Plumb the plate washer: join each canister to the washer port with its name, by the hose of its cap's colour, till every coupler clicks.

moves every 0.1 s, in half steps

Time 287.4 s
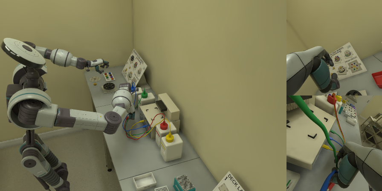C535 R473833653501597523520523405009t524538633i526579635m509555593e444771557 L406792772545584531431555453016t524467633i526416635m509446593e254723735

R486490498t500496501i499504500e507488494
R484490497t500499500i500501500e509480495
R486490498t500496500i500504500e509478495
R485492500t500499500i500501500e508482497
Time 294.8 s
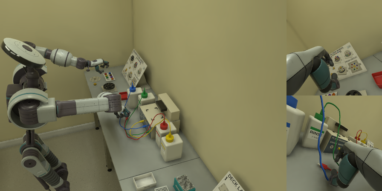C535 R458840657536593501590466471016t524532633i526582635m509554592e447743573 L406792772545584531431555453016t524467633i526416635m509446593e254723735

hold
Rt500501500
hold
hold
R506504507503500508500
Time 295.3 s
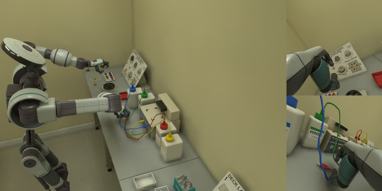C535 R458840657535594502590467471016t524533633i526584635m509555593e447743572 L406792772545584531431555453016t524467633i526416635m509446593e254723735

R512510512504500515500
R517516515506500525500
R520520518508500530500
R525518518509502533500
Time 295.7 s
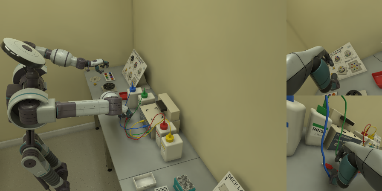C535 R461844661518598506594485470016t524533633i526584635m509555593e449745568 L406792772545584531431555453016t524467633i526416635m509446593e254723735

R524518520510500531500e509510471
R525518512510500522500e507508477
R522518504507500514500
R519516498
